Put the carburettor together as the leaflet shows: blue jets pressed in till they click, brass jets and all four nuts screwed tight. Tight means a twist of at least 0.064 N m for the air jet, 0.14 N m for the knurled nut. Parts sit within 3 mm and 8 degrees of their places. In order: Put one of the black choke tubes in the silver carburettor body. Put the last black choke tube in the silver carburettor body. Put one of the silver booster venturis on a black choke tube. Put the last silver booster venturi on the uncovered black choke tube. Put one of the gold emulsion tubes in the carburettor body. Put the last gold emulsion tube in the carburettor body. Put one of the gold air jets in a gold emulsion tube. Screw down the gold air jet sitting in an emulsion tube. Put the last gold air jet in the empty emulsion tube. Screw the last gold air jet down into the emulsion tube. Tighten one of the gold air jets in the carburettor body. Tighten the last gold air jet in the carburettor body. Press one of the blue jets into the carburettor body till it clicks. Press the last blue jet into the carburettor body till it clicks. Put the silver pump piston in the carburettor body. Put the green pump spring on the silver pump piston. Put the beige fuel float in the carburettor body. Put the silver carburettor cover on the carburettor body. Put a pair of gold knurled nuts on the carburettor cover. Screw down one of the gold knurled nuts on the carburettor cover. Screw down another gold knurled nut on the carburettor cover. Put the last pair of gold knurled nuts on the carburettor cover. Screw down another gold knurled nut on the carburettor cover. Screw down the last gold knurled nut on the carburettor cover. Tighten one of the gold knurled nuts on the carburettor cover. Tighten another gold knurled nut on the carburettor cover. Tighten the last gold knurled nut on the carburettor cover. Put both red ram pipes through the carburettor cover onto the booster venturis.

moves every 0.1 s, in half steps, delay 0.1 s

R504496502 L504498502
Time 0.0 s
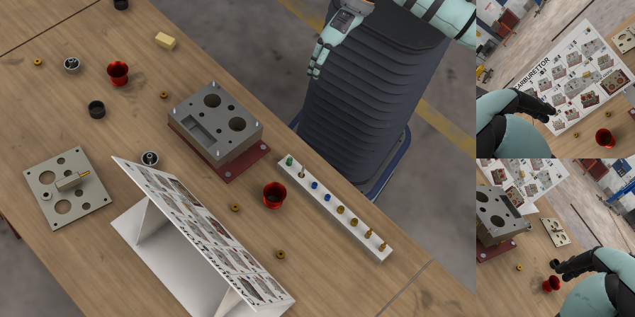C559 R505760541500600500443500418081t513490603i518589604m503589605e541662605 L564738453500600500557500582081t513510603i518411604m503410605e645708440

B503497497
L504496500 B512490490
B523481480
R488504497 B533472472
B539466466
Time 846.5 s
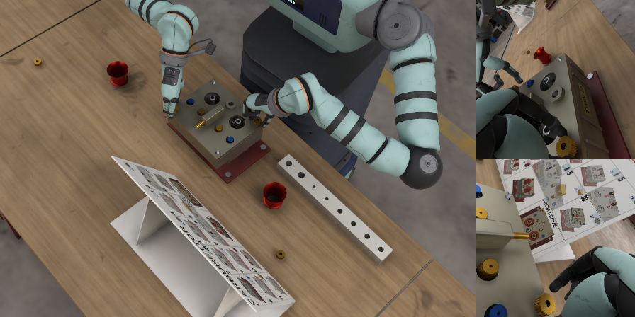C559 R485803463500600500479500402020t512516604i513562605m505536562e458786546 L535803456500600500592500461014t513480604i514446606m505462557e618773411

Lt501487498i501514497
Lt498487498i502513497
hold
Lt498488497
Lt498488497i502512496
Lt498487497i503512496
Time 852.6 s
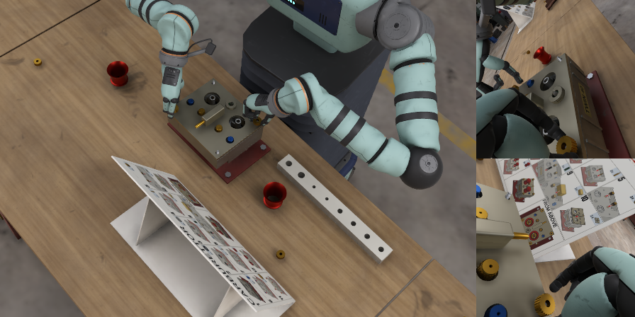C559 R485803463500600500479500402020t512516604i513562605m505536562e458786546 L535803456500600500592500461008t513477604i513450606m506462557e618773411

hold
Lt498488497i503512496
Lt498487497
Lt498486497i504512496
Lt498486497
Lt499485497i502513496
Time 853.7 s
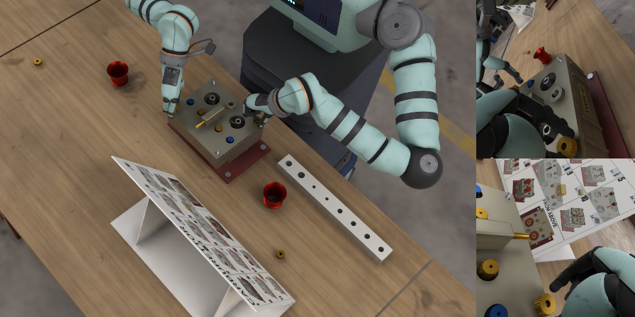C559 R485803463500600500479500402020t512516604i513562605m505536562e458786546 L535803456500600500592500461003t502473604i524454606m505462557e618773411

Lt502505500i498494500
Lt509507500i492493500
Lt513506500i488494500
Lt511503500i490498500
Lt507496499i495504499
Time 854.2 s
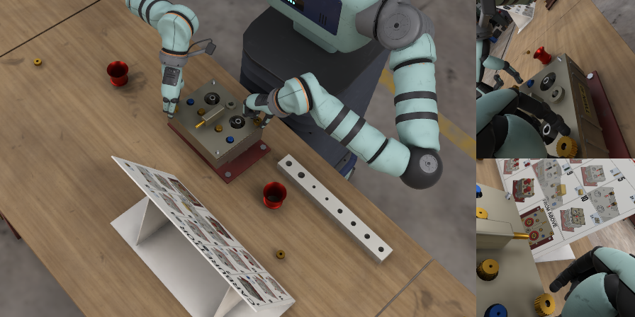C559 R485803463500600500479500402020t512516604i513562605m505536562e458786546 L535803456500600500592500461013t510480605i516446606m505462557e618773411

Lt503490498i500511498
Lt501486497i502514497
Lt498488498i502512497
hold
Lt498488497
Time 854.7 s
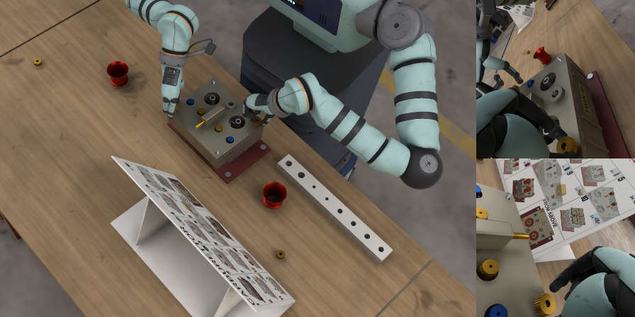C559 R485803463500600500479500402020t512516604i513562605m505536562e458786546 L535803456500600500592500461008t513477605i514451606m505462557e618773411

Lt497487497i502512496
Li503512496
Lt498486497
Lt499485497i502513496
Lt500485498
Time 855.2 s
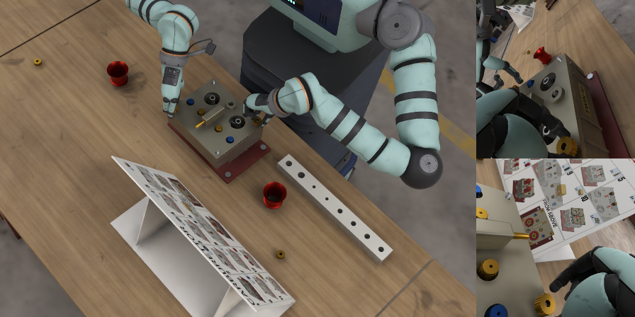C559 R485803463500600500479500402020t512516604i513562605m505536562e458786546 L535803456500600500592500461006t508476605i519452606m505462557e618773411

Li500513496
Lt496497500i503502500
Lt494500499i504499499
Lt495501499i503498499
Lt500504500i500496500
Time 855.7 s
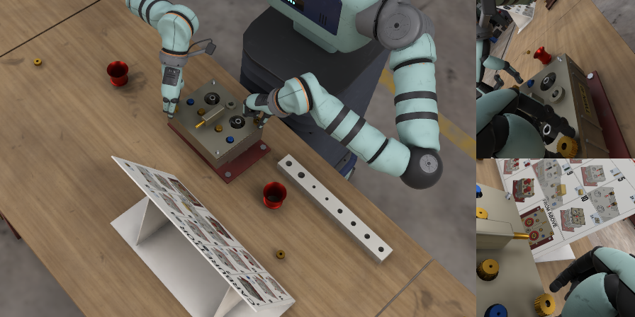C559 R485803463500600500479500402020t512516604i513562605m505536562e458786546 L535803456500600500592500461004t500474604i525453605m505462557e618773411

L502498502t506506500i494493500
Lt512507500i489493500
Lt513505500i489495500
Lt508499500i493501500
Lt504492499i498508499
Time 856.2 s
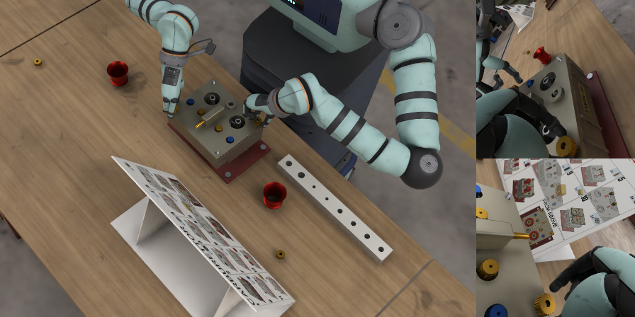C559 R485803463500600500479500402020t512516604i513562605m505536562e458786546 L535803456500600500592500461014t513481605i514445606m505462557e618774411

Lt501487497i501514497
Lt498488497i502514497
hold
Lt498489497i502512496
Lt498488497i503512496
Lt498487497
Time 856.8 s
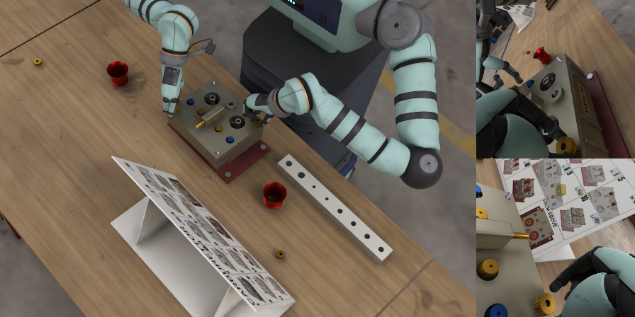C559 R485803463500600500479500402020t512516604i513562605m505536562e458786546 L535803456500600500592500461008t512477604i513451606m505462557e618774412

Lt498486497i504512496
Lt498486498
Lt499485498i502513496
L500498502i499513496
Lt496497500i502503500
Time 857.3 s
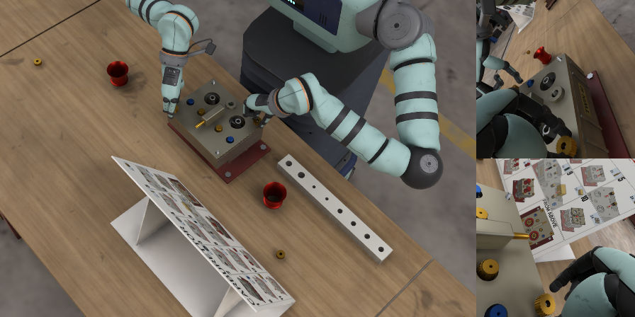C559 R485803463500600500479500402020t512516604i513562605m505536562e458786546 L535803456500600500592500461004t505474605i521453606m505462557e618773411

Lt495500500i503500500
Lt495501499i505499499
Lt498503499i502497499
Lt504506500i497494500
Lt510507500i490493500
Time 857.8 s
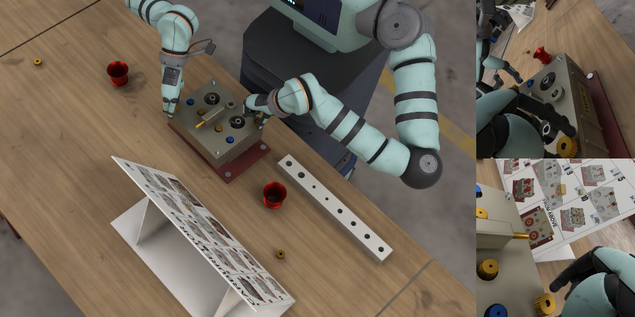C559 R485803463500600500479500402020t512516604i513562605m505536562e458786546 L535803456500600500592500461005t500475604i525452606m505462557e618774412

Lt513506500i488495500
Lt510501500i491499500
Lt506495499i496505499
Lt502488498i500512498
Lt501486497i502514497
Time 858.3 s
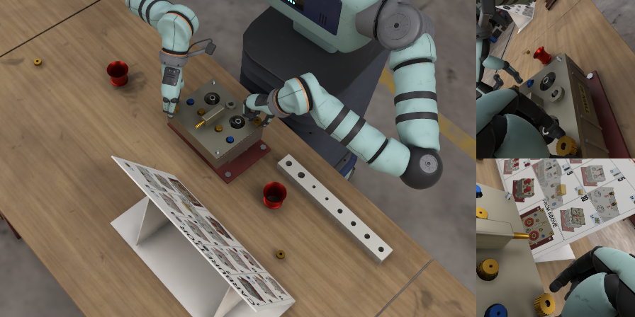C559 R485803463500600500479500402020t512516604i513562605m505536562e458786546 L535803456500600500592500461010t513478604i513449606m506462557e618774412

Lt498488498
Li502512496
Lt498488497i503512496
Lt498487497
Lt497487497i503512496
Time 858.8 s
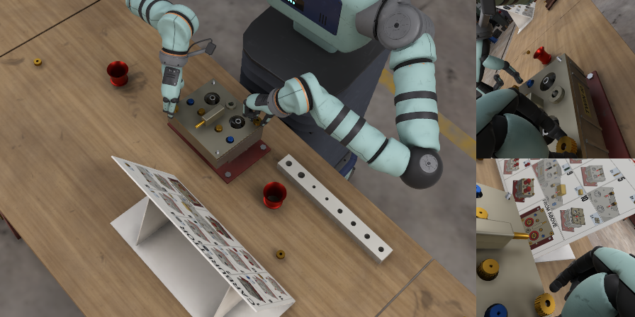C559 R485803463500600500479500402020t512516604i513562605m505536562e458786546 L535803456500600500592500461008t511477605i515451606m505462557e618774411

Lt498486497i502513496
Lt499486497i502513496
Lt500485498i501513496
Li499513496
Lt496498500i503501500
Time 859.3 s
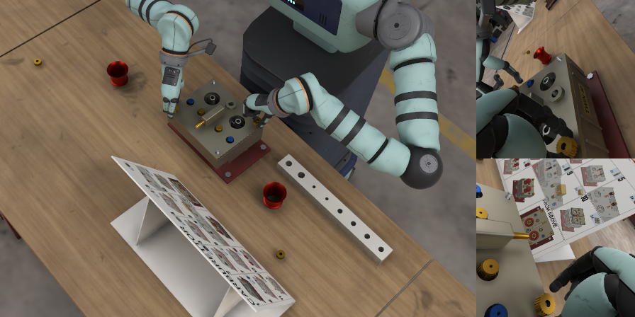C559 R485803463500600500479500402020t512516604i513562605m505536562e458786546 L535803456500600500592500461003t504474605i522454606m505462557e618773411

Lt495501499i505498499
Lt496502499
Lt501505500i499495500
Lt507507500i493493500
Lt512506500i488494500
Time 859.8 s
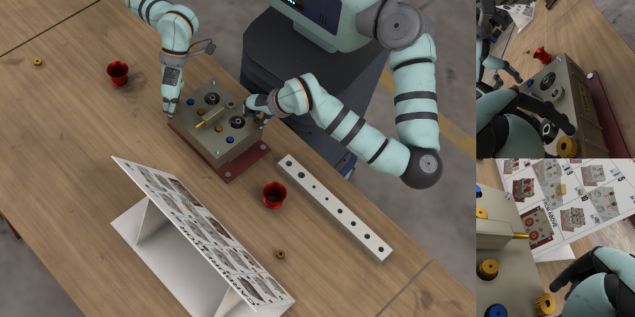C559 R485803463500600500479500402020t512516604i513562605m505536562e458786546 L535803456500600500592500461009t503477605i523449606m505462557e618774411

Lt512503500i490497500
Lt508498499i494503499
Lt504491498i499510498
Lt501487497i501514497
Lt498488498i502512498
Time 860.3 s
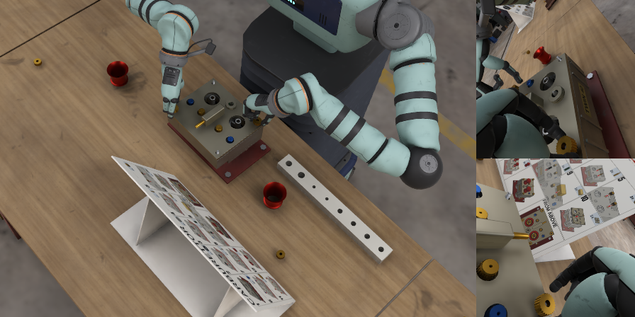C559 R485803463500600500479500402020t512516604i513562605m505536562e458786546 L535803456500600500592500461008t514477604i513450605m506462557e618774412

Li502511497
Lt497488497i502511496
Li502512496
Lt498487497i503512496
Lt498486497
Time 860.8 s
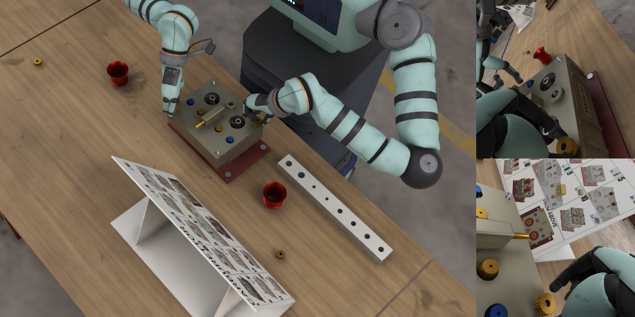C559 R485803463500600500479500402020t512516604i513562605m505536562e458786546 L535803456500600500592500461007t510477604i516451606m505462557e618774412

Lt498485498i502513496
Li501513496
Lt501485498
Lt497497500i503502500
Lt495500500i503499500
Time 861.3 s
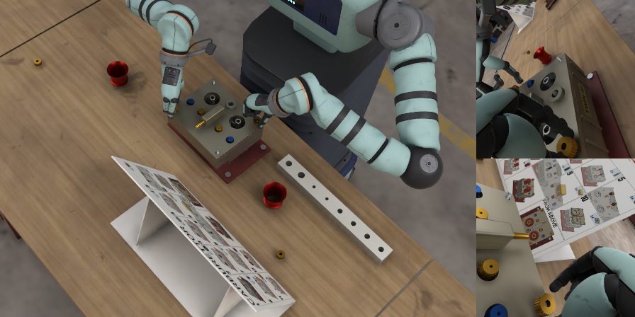C559 R485803463500600500479500402020t512516604i513562605m505536562e458786546 L535803456500600500592500461003t504473605i523454606m505462557e618773411

Lt495502500i504498500
Lt499503499i501496499
Lt505506500i495494500
Lt511507500i489493500
Lt513506500i488495500
